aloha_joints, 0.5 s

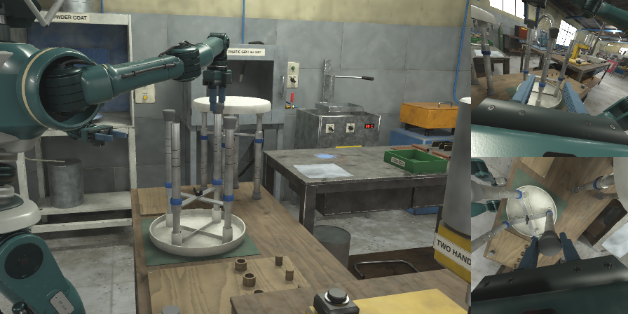R joints 101 16 -89 41 -87 101 -71, 622 -188 418, 0 0 -100, 99 12 0, 40. L joints 69 59 -101 91 12 54 -128, 458 143 292, 12 -99 0, -99 -12 0, 56. Torso joints 446. Base. Camera -476 -1082 607, 78 58 -25, 60 -80 2
[1.196, 1.035, -1.769, 1.581, 0.203, 0.939, -2.227, 0.51, 1.760, 0.285, -1.545, 0.723, -1.510, 1.757, -1.243, 0.37, 0.446, 0.000, 0.000, 0.000]

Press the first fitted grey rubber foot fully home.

[1.196, 1.035, -1.769, 1.581, 0.203, 0.939, -2.227, 0.51, 1.749, 0.291, -1.547, 0.735, -1.513, 1.746, -1.239, 0.28, 0.446, 0.000, 0.000, 0.000]
